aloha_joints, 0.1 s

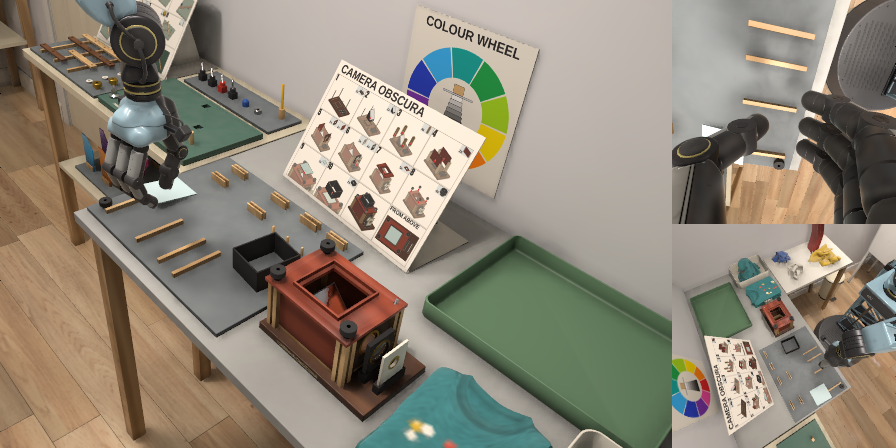R joints -49 33 -45 130 43 33 146, 532 93 147, 0 -1 -100, -99 -10 0, 32, tips 0 -29 176, 30 26 178, 0 26 178, -30 26 178. Torso joints 529. Camera 55 -749 768, 62 52 -59, 69 -72 10
[-0.861, 0.570, -0.777, 2.273, 0.747, 0.574, 2.544, 0.21, 0.000, -0.029, 0.176, 0.030, 0.026, 0.178, 0.000, 0.026, 0.178, -0.030, 0.026, 0.178, 0.529]

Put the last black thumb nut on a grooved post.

[-0.936, 0.594, -0.727, 2.259, 0.778, 0.553, 2.588, 0.21, 0.000, -0.028, 0.176, 0.030, 0.027, 0.178, 0.000, 0.026, 0.178, -0.030, 0.026, 0.178, 0.529]
